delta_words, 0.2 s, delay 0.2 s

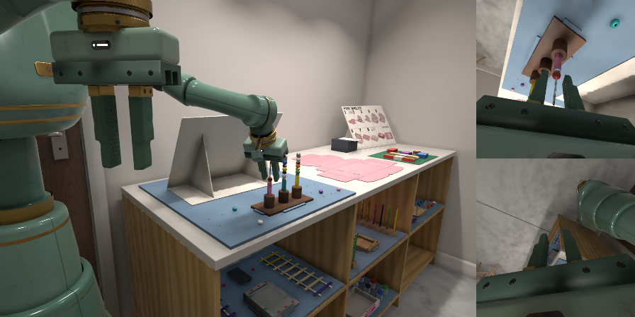R -118 64 286, 0 100 0, -98 0 20, 26. L 94 230 770, 21 91 36, -86 0 50, 26. Base. Camera 1142, 0 23 97, 100 0 0

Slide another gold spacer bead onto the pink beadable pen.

R right 0 L up 17 tipaway 0 B500500500
